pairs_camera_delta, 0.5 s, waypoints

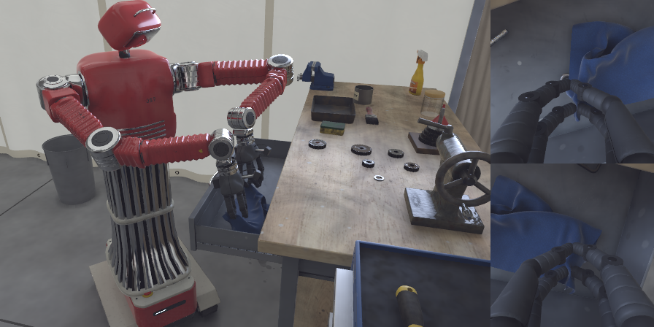R -17 153 1176, 21 88 44, 0 45 -90, 0, tips 18 -4 148, 18 6 149, -18 4 146, -18 -12 147. L 28 68 1349, 17 92 34, -53 38 -76, 0, tips 18 2 147, 18 -8 148, -18 -1 145, -18 15 146. Camera 744, 1 -89 -45

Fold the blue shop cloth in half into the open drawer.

R: position x=-32 y=+19 z=+19 rotation rx=+0.2 ry=-2.3 rz=+4.5 thumb thumb_x=+0 thumb_y=+18 thumb_z=-10 index index_x=+0 index_y=-27 index_z=-16 middle middle_x=+0 middle_y=-22 middle_z=-12 ring ring_x=+0 ring_y=+23 ring_z=-11 | L: position x=-31 y=+19 z=+18 rotation rx=+2.9 ry=-2.0 rz=+4.0 thumb thumb_x=+0 thumb_y=-17 thumb_z=-9 index index_x=+0 index_y=+26 index_z=-14 middle middle_x=+0 middle_y=+19 middle_z=-10 ring ring_x=+0 ring_y=-20 ring_z=-9
